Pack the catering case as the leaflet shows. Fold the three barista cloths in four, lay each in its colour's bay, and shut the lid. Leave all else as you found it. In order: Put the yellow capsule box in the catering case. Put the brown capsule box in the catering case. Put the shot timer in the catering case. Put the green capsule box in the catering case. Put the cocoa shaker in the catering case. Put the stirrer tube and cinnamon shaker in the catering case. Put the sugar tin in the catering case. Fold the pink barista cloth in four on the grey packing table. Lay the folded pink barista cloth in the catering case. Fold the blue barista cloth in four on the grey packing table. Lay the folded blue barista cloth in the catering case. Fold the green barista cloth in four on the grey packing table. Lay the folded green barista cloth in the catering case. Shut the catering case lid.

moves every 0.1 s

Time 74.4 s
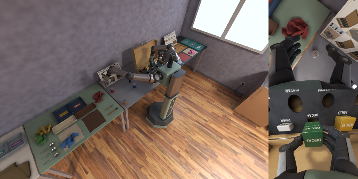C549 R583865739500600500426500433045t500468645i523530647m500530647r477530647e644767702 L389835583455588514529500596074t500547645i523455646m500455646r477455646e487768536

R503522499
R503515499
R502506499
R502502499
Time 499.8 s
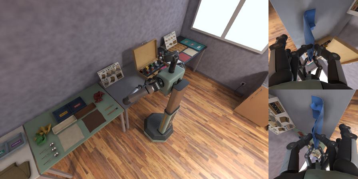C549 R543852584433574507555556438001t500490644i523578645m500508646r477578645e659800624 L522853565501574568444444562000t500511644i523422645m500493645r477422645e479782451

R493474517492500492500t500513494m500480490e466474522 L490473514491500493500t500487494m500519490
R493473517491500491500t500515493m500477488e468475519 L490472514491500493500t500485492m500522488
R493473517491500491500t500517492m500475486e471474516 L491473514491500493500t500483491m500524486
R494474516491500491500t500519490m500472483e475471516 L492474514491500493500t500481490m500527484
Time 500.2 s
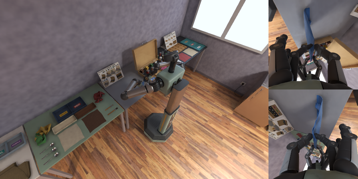C549 R539841591442582497561541432000t500490644i523578645m500508645r477578645e646789632 L518841571510581558439459568000t500511644i523422645m500493645r477422645e474775463

R494474516491500492500e479471514 L492474514491500493500
R493474516492500492500t500517492m500475486r500499500e482474511 L493474515491500492500t500483492m500525486
R494474516492499493500t500516492i500499500m500477487e484475508 L493475516491500493500t500489495i500501500m500517492r500501501
R494475516493500494500t500514493m500479489r500499501e487472508 L493475516492500494500t500492497m500512495
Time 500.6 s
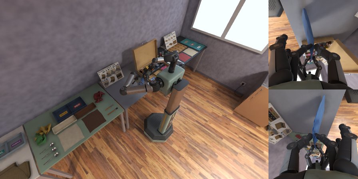C549 R536830598452586486565525428000t500490644i523577645m500508645r477577645e638777637 L514831578519586547435475572000t500511644i523423646m500493645r477423645e471768475

R494476515494500495500t500508497m500488495e488470508 L494475516494500495500
R495477514495500495500e490470507 L495477514495500496500
R495477514496500496500e491471505 L495478512495500496500i500499500e500485521
R495477514496500496500i500501500m500487494e491471503 L495477513496500496500r500499500e500481520
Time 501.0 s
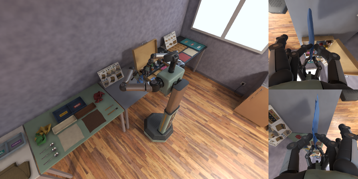C549 R534820605458588480566515426001t500490644i523577645m500508646r477577646e634764640 L511821584525588540434485573000t500511644i523423645m500493646r477423646e470762485

R496480513495500496500e491473502 L496479513496500497500e500479520
R496481513495500496500t500509496r500501499e492474502 L498480512495500497500e502477521
R496481513496500496500e491475500 L498480513495500496500e503476520
R497483511496500497500e491476500 L498482512496500496500r500499499e503480517
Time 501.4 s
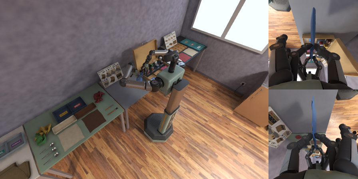C549 R532812611463589474567506426001t500490644i523578645m500508646r477577645e631752641 L510812590530589534433494574000t500511644i523422645m500493646r477422646e471752493

R498486508496500497500e492481499 L498485510497501497500e504485516
R499488506497500497500e492486499 L499488507497501498500e503485514
R500492504e494490499 L500493505498500498500r500501500e503488510
R500495502499500499500e496493499 L500496503e502492506
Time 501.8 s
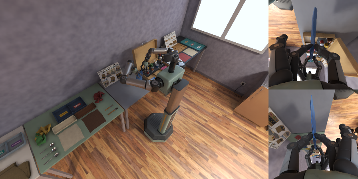C549 R531808613466589470567500426001t500490644i523578645m500508646r477578645e629745640 L509808593534589531433499575000t500511644i523422645m500493646r477422645e472746498

R501498499 L501498500
L501499499
hold
hold
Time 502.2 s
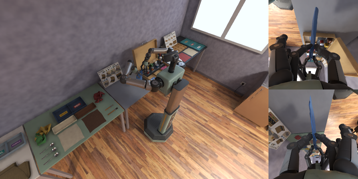C549 R531808613467589470567500426001t500490644i523578645m500508646r477578645e629744640 L509808593534589531433499575000t500511644i523422645m500493646r477423645e472745498

hold
hold
L501499498
hold
hold
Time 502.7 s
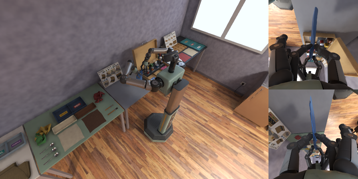C549 R531808613467589470567500426001t500490644i523578645m500508646r477578645e629744640 L509808593534589531433499574000t500511644i523422645m500493646r477423645e472745498

hold
hold
hold
hold
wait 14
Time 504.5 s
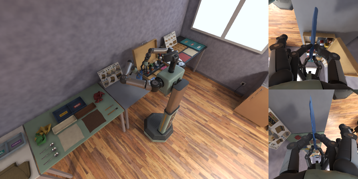C549 R531808613467589470567500426001t500490644i523578645m500508646r477578645e629744640 L509808593534589531433499575000t500511644i523422645m500493646r477423645e472745498

hold
hold
hold
hold
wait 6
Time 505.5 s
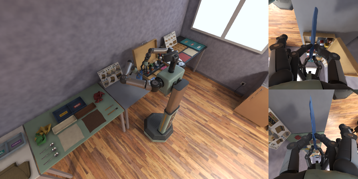C549 R531808613467589470567500426001t500490644i523578645m500508646r477578645e629744640 L509808593534589531433499575000t500511644i523422645m500493646r477423645e472745498

hold
hold
hold
hold
hold
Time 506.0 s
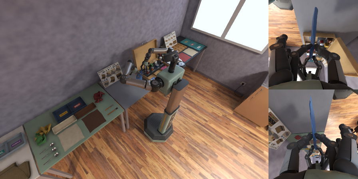C549 R531808613467589470567500426001t500490644i523578645m500508646r477578645e629744640 L509808593534589531433499575000t500511644i523422645m500493646r477423645e472745498

hold
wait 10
B500498500
B501492500
B503483500
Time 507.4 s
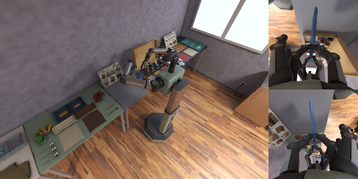C549 R532808614467589470567500426001t500490644i523578645m500508646r477578645e630744641 L510808594534589531433499574000t500511644i523422645m500493646r477423645e473745499

B504472500
B505462500
B507454501
B508446501
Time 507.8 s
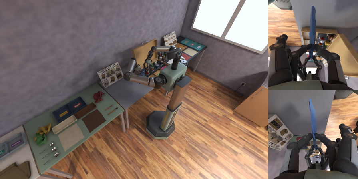C549 R544808629467589470567500426001t500490644i523578645m500508646r477578645e640745653 L522808608534589531433499574000t500511644i523422645m500493646r477423645e483745511

B509440500
B509438500
B509435501
B509436501
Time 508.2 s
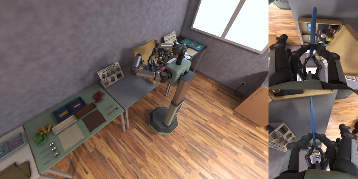C549 R562808650467589470567500426001t500490644i523578645m500508646r477578645e657744674 L540808630534589531433499574000t500511644i523422645m500493646r477423645e501745531

B509438500
B508441500
B508447500
L499499497500500500500 B507453500
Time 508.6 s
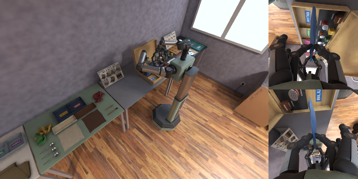C549 R579808669467589469567500426001t500490644i523578645m500508646r477578645e674744694 L557808649533589531433499574000t500511644i523422645m500493646r477423645e518745551

B505462500
B504472501
B503483500
hold
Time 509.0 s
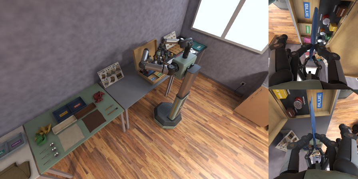C549 R586808678467589469567500426001t500490644i523578645m500508646r477578645e682744704 L564808658533589531433499574000t500511644i523422645m500493646r477423645e526745561

hold
hold
hold
hold
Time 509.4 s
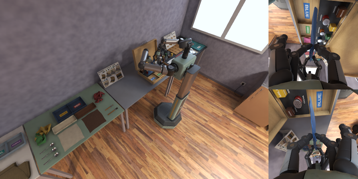C549 R584808676467589470567500426001t500490644i523578645m500508646r477578645e682744704 L562808656534589531433499574000t500511644i523422645m500493646r477423645e526745562

hold
hold
hold
hold
